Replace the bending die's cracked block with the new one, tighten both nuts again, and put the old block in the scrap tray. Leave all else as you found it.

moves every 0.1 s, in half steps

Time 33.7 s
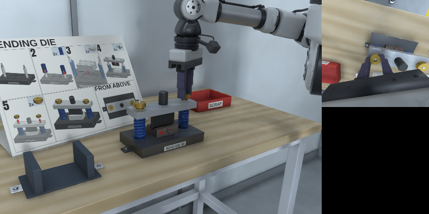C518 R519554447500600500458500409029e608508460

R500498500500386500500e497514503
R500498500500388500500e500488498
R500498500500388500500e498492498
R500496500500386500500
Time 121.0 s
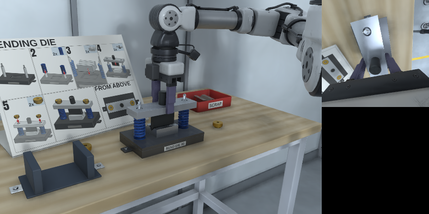C518 R504560436500600500556500417054e591505464

hold
R500496500500500500500
hold
hold
hold
R500494500
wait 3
R500500500500500500514
hold
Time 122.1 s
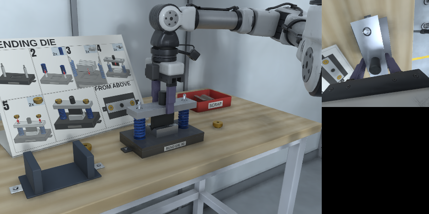C518 R504560436500600500556501417054e591505464

hold
hold
hold
R500492500
R500478498
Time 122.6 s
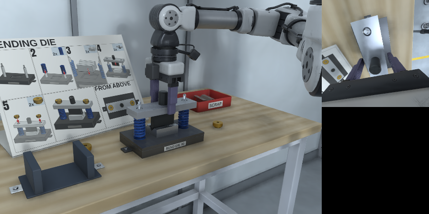C518 R504560436500600500556500417068e591505464

R500456498500498500500
R498432498498494500500
R485426495498484498500e476466495
R464432487500470500478e458466497
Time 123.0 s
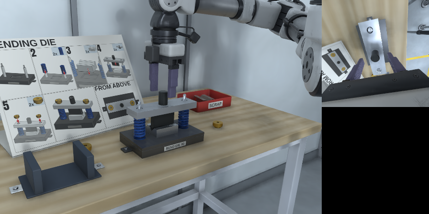C518 R503547436500600499561500421068e589500463

R444450480500464500500e434476498
R429464475500462500500e418486498
R415478470500462500500e403492495
R406488465500462500500e397496490
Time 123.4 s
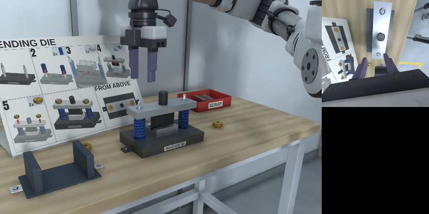C518 R489539431500600499580500440046e572496462

R404500466502462500500e396500484
R407512467500462502500e403508480
R418526471500462502500
R429538475500462502500
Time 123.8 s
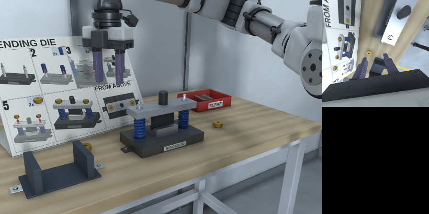C518 R469541424500600499594499465046e552497459

R440550478500462502500
R451562482500464500500e454530488
R464574487500464500500
R473582490500462502500
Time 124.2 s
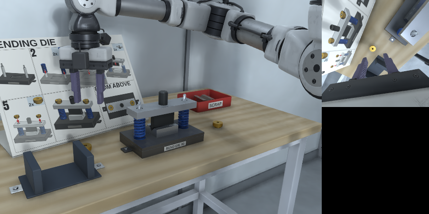C518 R459553420501600500600499491046e541504456

R480586492500464502500
R489582496500468500500e487542499
R496566499500476500500e496532501
R498548500500486502500e498522500
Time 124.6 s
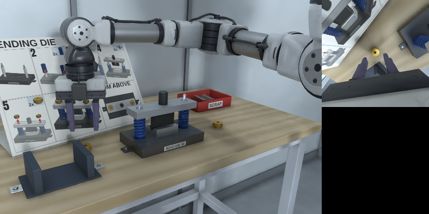C518 R456570419501600500599499515046e538514456

R500528498500492502500
hold
R500500500
hold
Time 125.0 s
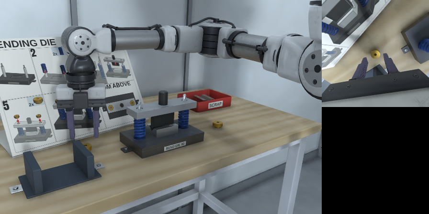C518 R456573419500600500598500518046e538515456

hold
R500506500
R500516500
R500526500
R500534500
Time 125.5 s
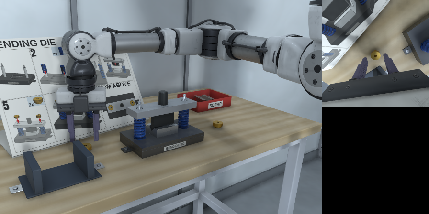C518 R456576419500600500598500518046e538517456

R500534502
R500526500
R500514500
hold
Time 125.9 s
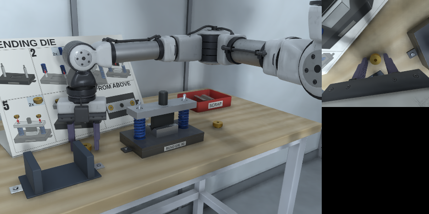C518 R456582419500600500598500518046e538520456

hold
R500500500500500500470
hold
hold
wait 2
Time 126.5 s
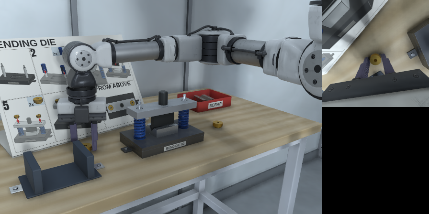C518 R456582419500600500598500518030e538520456

hold
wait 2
R500496500
R500482500500498500500
R500462500500492500500
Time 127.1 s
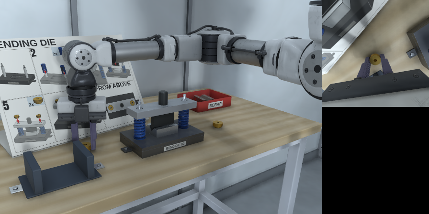C518 R456581419500600500598500519029e538520456

R502440500500482500500e498464498
R504426501500472500500e502456500
R507418503500466500500e506458501
R513416503500462498500e508460500
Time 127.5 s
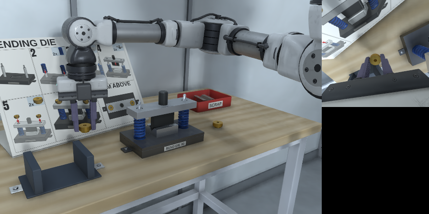C518 R457566419500600500593500536029e539512456

R517418504500462498500e515462503
R526426505500462500500e522466505
R534436507500462500500
R543446509500464500500
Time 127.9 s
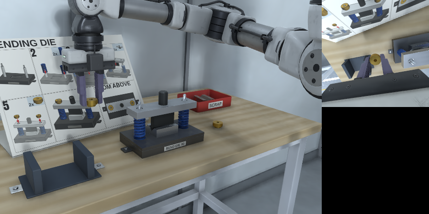C518 R462550420500600500579500561029e544505457

R556460512500464498500
R569474517500462498500e566484520
R582488519498462500500e586472520
R586498520500464500500e590484519
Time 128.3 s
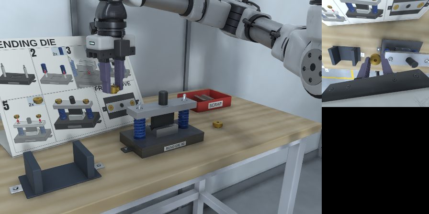C518 R476544423499600500560500580029e557501461

R579508515500466498500e575506516
R560514511500472498500e558520514
R537518508500482498500e537516508
R517518504500490498500
